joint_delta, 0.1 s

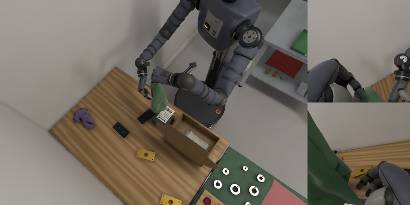R joints 30 12 -31 77 74 -51 13, 569 47 236, -28 80 -53, 94 33 0, 22, tips 15 21 124, 15 72 125, 7 44 74, -10 41 66, -21 39 59. L joints 51 20 -11 99 75 -93 -24, 562 108 503, 14 -35 -93, -36 85 -38, 0, tips 15 -39 123, 17 -52 124, 7 -45 62, -10 -43 56, -22 -42 51. Torso joints 901. Base. Camera 847 604 1386, -20 -40 -89, -84 54 -5

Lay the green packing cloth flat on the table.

R499497500497503500500501t500500500i500500500m500499499r500500500l500500500 Lt502487495i502512495m500500500r500500500l501499501 B500500500
